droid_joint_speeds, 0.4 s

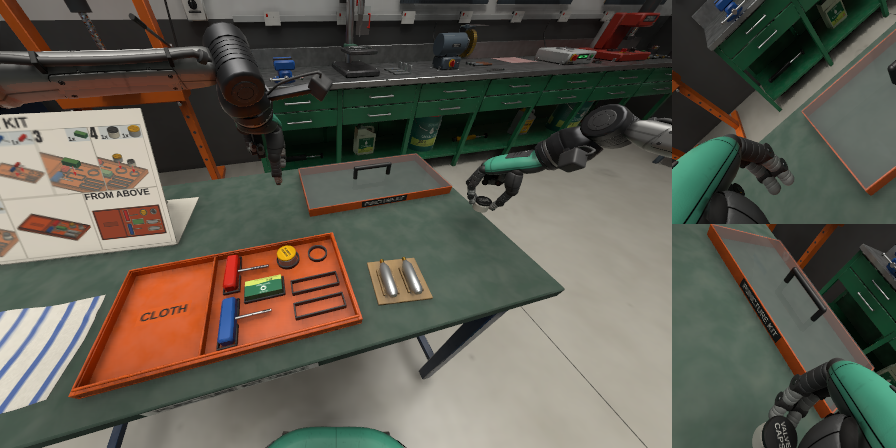R joints 116 67 -112 82 120 -54 -39, 584 -350 934, 0 -1 -100, 72 70 -1, 26, tips 15 25 124, 25 65 126, 6 66 125, -10 41 57, -21 41 52. L joints 123 40 -104 102 72 -77 74, 578 122 1021, 0 1 -100, -98 -17 0, 50, tips 15 -15 124, 24 -79 125, 6 -79 125, -10 -41 66, -21 -39 60. Torso joints 211. Base. Head 0 34. Camera 160 0 1264, 72 0 -69, 0 -100 0

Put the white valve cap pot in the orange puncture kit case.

[0.01, 0.00, 0.01, 0.20, -0.11, 0.06, 0.17, 0.88, 0.000, 0.000, 0.000, 0.000, 0.000, 0.000, 0.000, 0.000, 0.000, -0.001, 0.006, -0.003, -0.001, 0.002, -0.005, 0.00, 0.01, 0.00, 0.01, 0.00, 0.00, 0.00, 0.49, 0.000, 0.000, 0.000, 0.000, 0.000, 0.000, 0.000, 0.000, 0.000, 0.000, 0.000, 0.000, 0.000, 0.000, 0.000, 0.000, 0.000, 0.000, 0.000, 0.00, 0.00]
